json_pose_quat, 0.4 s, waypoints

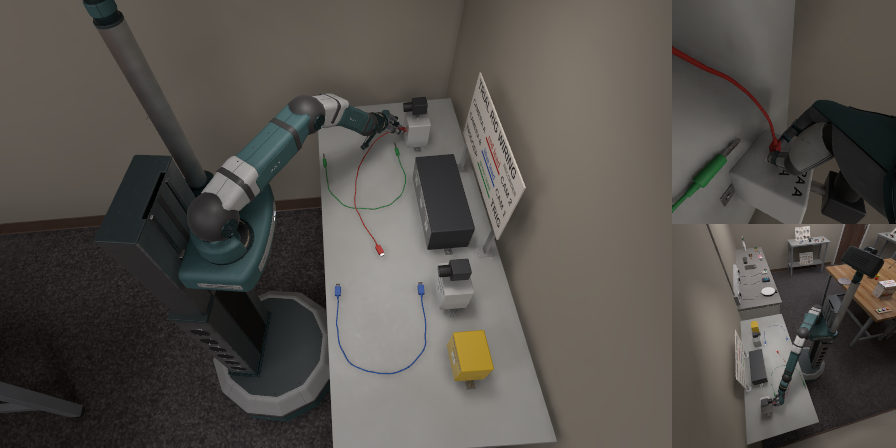R 497 648 918, 75 16 -65, -25 97 -5, 4, tips 18 32 124, 16 58 125, 7 45 62. Base. Camera 437 -488 2024, -11 53 -84, 99 10 -6
{"arm": {"position": [0.497, 0.648, 0.918], "rotation": [0.420, -0.122, 0.899, 0.031], "gripper": 0.004, "thumb": [0.018, 0.032, 0.124], "index": [0.016, 0.058, 0.125], "middle": [0.007, 0.045, 0.062]}, "base": [0.000, 0.000, 0.000]}

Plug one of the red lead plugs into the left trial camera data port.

{"arm": {"position": [0.507, 0.650, 0.917], "rotation": [0.432, -0.128, 0.892, 0.026], "gripper": 0.000, "thumb": [0.018, 0.064, 0.110], "index": [0.022, 0.027, 0.109]}}
